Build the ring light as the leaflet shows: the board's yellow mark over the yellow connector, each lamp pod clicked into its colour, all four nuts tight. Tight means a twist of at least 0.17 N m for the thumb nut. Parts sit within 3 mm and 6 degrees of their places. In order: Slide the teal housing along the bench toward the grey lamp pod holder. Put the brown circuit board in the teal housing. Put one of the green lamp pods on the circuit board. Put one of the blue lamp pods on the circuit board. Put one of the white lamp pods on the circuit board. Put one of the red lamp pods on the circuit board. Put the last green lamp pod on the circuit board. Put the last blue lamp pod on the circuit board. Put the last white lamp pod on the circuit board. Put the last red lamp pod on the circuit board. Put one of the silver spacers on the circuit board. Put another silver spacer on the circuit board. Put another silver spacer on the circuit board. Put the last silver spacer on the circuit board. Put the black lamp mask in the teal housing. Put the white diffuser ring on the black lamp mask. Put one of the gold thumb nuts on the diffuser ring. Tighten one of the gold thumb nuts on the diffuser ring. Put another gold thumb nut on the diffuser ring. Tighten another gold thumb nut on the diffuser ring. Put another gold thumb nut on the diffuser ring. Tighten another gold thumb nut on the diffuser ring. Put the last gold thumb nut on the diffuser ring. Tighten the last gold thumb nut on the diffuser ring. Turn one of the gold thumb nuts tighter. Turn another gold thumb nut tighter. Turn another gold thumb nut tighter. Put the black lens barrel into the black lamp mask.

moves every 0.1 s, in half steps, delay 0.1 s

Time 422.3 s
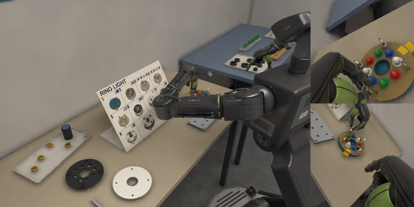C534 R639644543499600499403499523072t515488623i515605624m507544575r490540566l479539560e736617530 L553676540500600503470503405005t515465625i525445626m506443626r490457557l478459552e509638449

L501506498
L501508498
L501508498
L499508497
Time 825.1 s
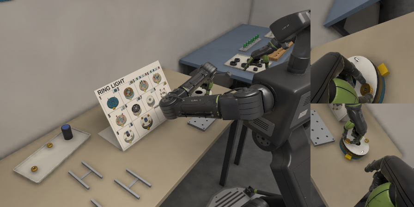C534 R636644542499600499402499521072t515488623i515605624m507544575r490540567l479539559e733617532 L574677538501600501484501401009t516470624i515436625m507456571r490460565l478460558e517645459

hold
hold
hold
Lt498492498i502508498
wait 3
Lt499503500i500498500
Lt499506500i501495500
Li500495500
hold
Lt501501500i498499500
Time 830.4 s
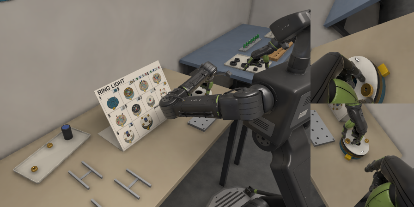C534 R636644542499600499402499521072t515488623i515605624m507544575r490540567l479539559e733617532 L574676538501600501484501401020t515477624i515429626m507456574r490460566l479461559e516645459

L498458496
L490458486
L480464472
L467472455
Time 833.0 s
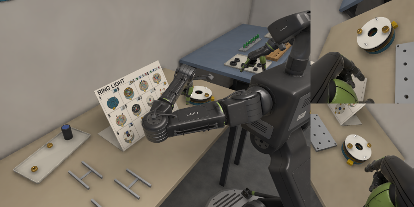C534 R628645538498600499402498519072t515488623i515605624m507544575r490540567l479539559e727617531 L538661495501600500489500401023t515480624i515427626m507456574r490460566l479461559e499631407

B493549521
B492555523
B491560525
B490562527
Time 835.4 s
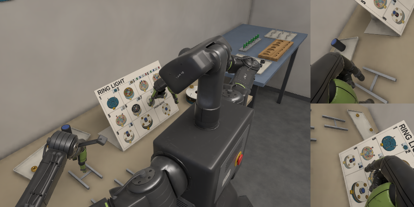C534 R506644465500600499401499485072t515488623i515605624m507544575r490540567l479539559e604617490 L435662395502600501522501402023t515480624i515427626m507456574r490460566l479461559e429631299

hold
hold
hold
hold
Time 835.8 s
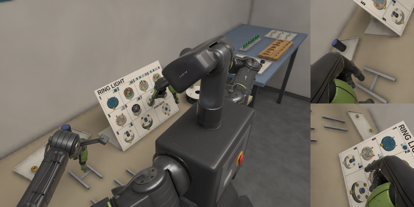C534 R508644466499600499401498485072t515488623i515605624m507544575r490540567l479539559e602617490 L437661395501600501522501402023t515480624i515427626m507456574r490460566l479461559e428631298

hold
hold
hold
hold
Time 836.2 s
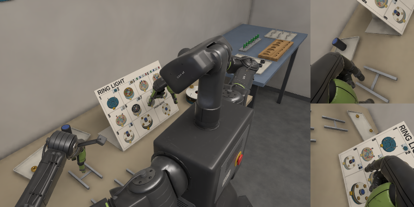C534 R507644465499600499401499485072t515488623i515605624m507544575r490540567l479539559e601617490 L436661395501600501522501402023t515480624i515427626m507456574r490460566l479461559e428632298

hold
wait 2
L499498498
L493500500
L484502505500498500500
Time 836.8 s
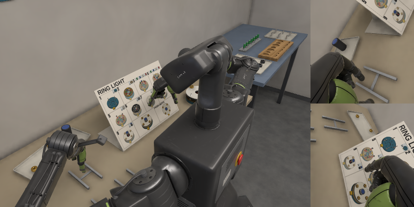C534 R507644465499600499401499485072t515488623i515605624m507544575r490540567l479539559e601617490 L435661395501600501522501402023t515480624i515427626m507456574r490460566l479461559e428632298

L468504511500496500500
L453506517500494500500
L437508522500492500500
L423508524500490500500
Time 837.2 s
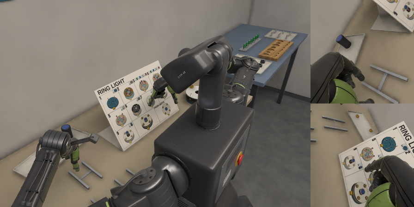C534 R507644465499600499401499485072t515488623i515605624m507544575r490540567l479539559e602617490 L427662398501600501525500403023t515480624i515427626m507456574r490460566l479461559e427633300

L417508526501488502500
L417508526501488502500
L420508526501490502500
L419510528500490503500
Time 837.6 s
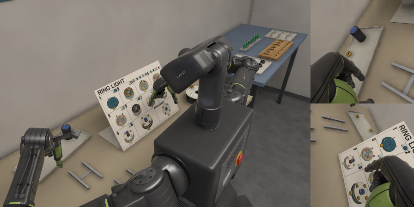C534 R507644466499600499401499485072t515488623i515605624m507544575r490540567l479539559e602617490 L409665405502600501534500406023t515480624i515427626m507456574r490460566l479461559e425635307

L419512528500490503500
L417512526501490502500
L420510526501488502500e490496547
L426510527501488502500
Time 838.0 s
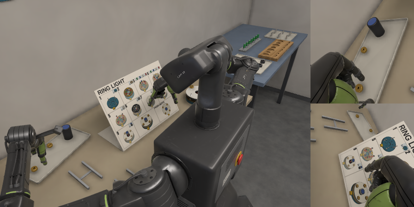C534 R507644466499600499401499485072t515488623i515605624m507544575r490540567l479539559e602617490 L390668411501600501541500409023t515480624i515427626m507456574r490460566l479461559e422637317

L438514523501492502500
L452520516500494503500
L467526512
L478532511
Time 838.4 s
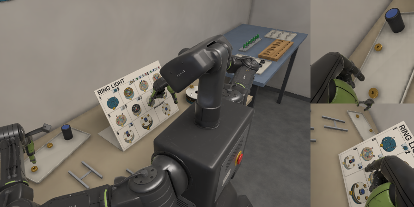C534 R507644466499600499401499485072t515488623i515605624m507544575r490540567l479539559e602616490 L377672416501600500546500411023t515480624i515427626m507456574r490460566l479461559e421636327

L484536509
L488534507
L491526504
L494518505
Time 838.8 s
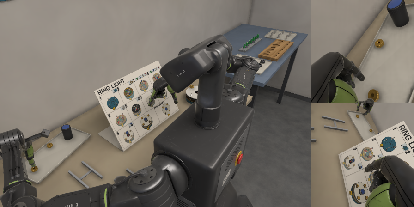C534 R507644466499600499401499485072t515488623i515605624m507544575r490540567l479539559e602616490 L374680418500600500546500411023t515480624i515427626m507456574r490460566l479461559e422639331

L497508502
hold
hold
hold
L501504494
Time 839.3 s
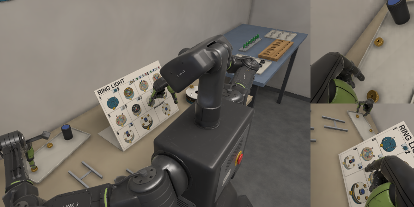C534 R507644466499600499401499485072t515488623i515605624m507544575r490540567l479539559e602616490 L373682419500600500546500411023t515480624i515427626m507456574r490460566l479461559e422640332

L502512489
L502516486
L503518488
L502518493
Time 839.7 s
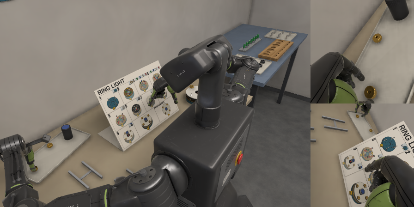C534 R507644466499600499401499485072t515488623i515605624m507544575r490540567l479539559e602616490 L373685417500600500546500411023t515480624i515427626m507456574r490460566l479461559e422641331

L502514496
L503512498
L502510499
L502506499
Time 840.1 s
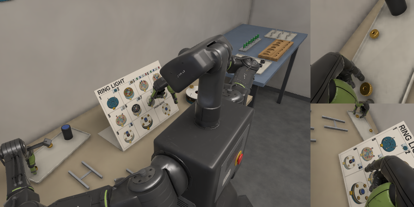C534 R507644466499600499401499485072t515488623i515605624m507544575r490540567l479539559e602616490 L373689416500600500546500411023t515480624i515427626m507456574r490460566l479461559e423643330

hold
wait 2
Lt500494500i500507500
hold
Li500507499
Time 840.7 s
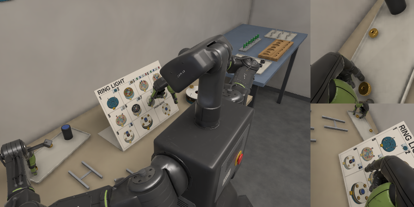C534 R507644466499600499401499485072t515488623i515605624m507544575r490540567l479539559e602616490 L373689416500600500546500411022t515479624i515428626m507456574r490460566l479461559e423644330

Lt500496500i501507500
Lt500496500i501506500
Lt500496500i501505500
Lt500498500i500504499
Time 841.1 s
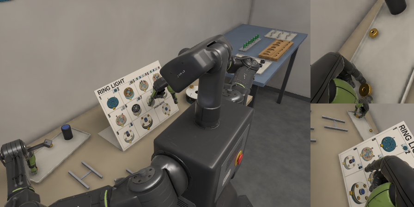C534 R507644466499600499401499485072t515488623i515605624m507544575r490540567l479539559e602616490 L373689416500600500546500411012t515473624i515436626m507456574r490460566l479461559e423644330

Lt501494498i501508497m500500498r500500498l500500498
Lt501493498m500500497r500500497
Lt500491498i501509498m500500497l500500497
Lm500500497r500500497
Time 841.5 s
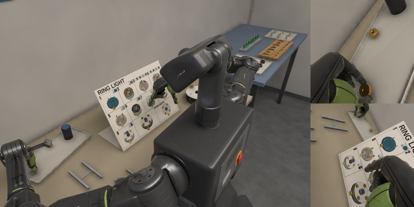C534 R507644466499600499401499485072t515488623i515605624m507544575r490540567l479539559e602616490 L373689416500600500546500411011t515473624i516438625m507456572r490460564l479460558e423644330

Lt500491498i501508498m500500497r500500497l500500498
Lm500500497l500499498
Lt501492498m500500497r500500497l500499498
hold
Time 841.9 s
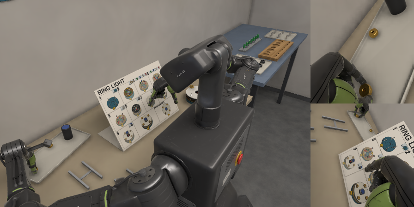C534 R507644466499600499401499485072t515488623i515605624m507544575r490540567l479539559e602616490 L373689416500600500546500411011t515472624i515438626m507456568r490460561l479460555e423644330

Lm500500497r500499498l500499498
hold
hold
Lr500499499
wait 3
L502492499
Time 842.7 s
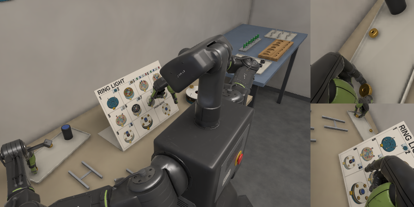C534 R507644466499600499401499485072t515488623i515605624m507544575r490540567l479539559e602616490 L373689416500600500546500411011t515472624i515438626m507456565r490458558l478459553e423644330

L502486499
L499482498
L499482498
L500482497
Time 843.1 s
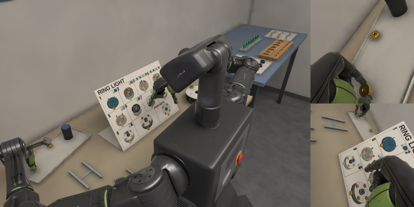C534 R507644466499600499401499485072t515488623i515605624m507544575r490540567l479539559e602616490 L373687416500600501546500411011t515472624i515438626m507456565r490458558l478459553e423643330

L502482496
L507478492
L512474486
L519468476
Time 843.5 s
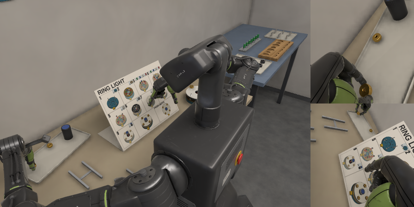C534 R507644466499600499401499485072t515488623i515605624m507544575r490540567l479539559e602616490 L374683416500600501546500411011t515472624i515438626m507456565r490458558l478459553e422641329

L527462470e499484458
L538464467502502499500
L549470469499506498500
L563478474499512498500
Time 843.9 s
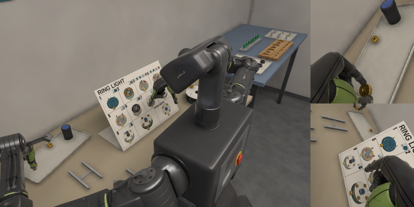C534 R507644465499600499401499485072t515488623i515605624m507544575r490540567l479539559e602617490 L381676409500600501545501411011t515472624i515438626m507456565r490458558l478459553e422639320

L575486477500516500500
L581492478502518499500
L583494481500518497500
L583494484499518498500
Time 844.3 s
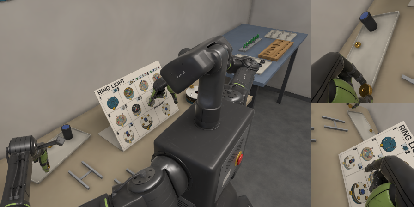C534 R507644466499600499401499485072t515488623i515605624m507544575r490540567l479539559e602617490 L397673404500600501534501406011t515472624i515438626m507456565r490458558l478459553e425638310

L583496484499518498500
L583498481500518500500e511490467
L582500480500518500500
L582498480500518497500
